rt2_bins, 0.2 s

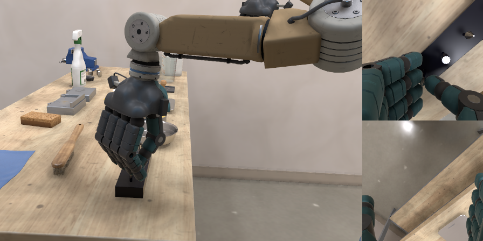R 624 23 276, 0 0 -100, 0 100 0, 156, tips 0 -96 181, 43 93 184, 14 93 184, -14 93 184, -43 93 184. L 470 682 80, 5 10 -99, 0 -100 -10, 2, tips 0 17 180, 43 -11 183, 14 -11 183, -14 -11 183, -43 -11 183. Camera -35 1062 388, 66 -68 -32, -70 -71 6

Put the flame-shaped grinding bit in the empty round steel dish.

0 128 128 128 128 128 128 0 128 128 128 128 128 128 128 128 128 128 128 128 128 128 128 131 124 147 128 126 124 255 128 128 128 128 128 128 128 128 128 128 128 128 128 128 128
